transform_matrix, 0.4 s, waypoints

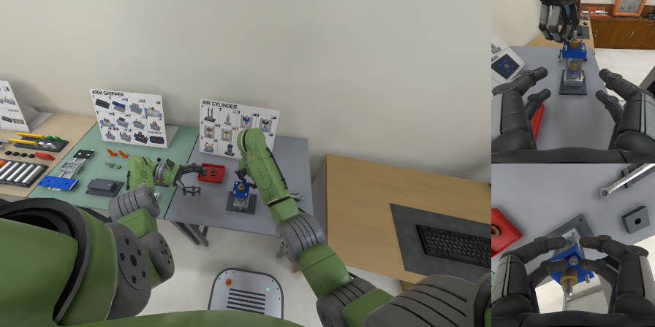R 499 49 151, 0 -1 -100, -50 -87 1, 15, tips 18 -16 131, 18 15 131, -18 16 131, -18 -16 130. L 461 259 160, 0 -97 -26, -100 0 0, 72, tips 18 44 147, 18 -44 147, -18 -43 147, -18 44 146. Base. Camera 107 13 826, 58 8 -81, 14 -99 0
right matrix: 0.867 -0.499 -0.002 0.499 -0.499 -0.867 -0.006 0.049 0.001 0.006 -1.000 0.151; gripper: 0.015; thumb: 0.018 -0.016 0.131; index: 0.018 0.015 0.131; middle: -0.018 0.016 0.131; ring: -0.018 -0.016 0.130
left matrix: 0.000 -1.000 0.000 0.461 -0.256 0.000 -0.967 0.259 0.967 0.000 -0.256 0.160; gripper: 0.072; thumb: 0.018 0.044 0.147; index: 0.018 -0.044 0.147; middle: -0.018 -0.043 0.147; ring: -0.018 0.044 0.146
base: 0.000 0.000 0.000

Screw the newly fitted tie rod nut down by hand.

right matrix: 0.965 -0.262 -0.002 0.500 -0.262 -0.965 -0.005 0.053 0.000 0.005 -1.000 0.152; thumb: 0.018 -0.015 0.131; index: 0.018 0.016 0.131
left middle: -0.018 -0.044 0.147; ring: -0.018 0.044 0.147
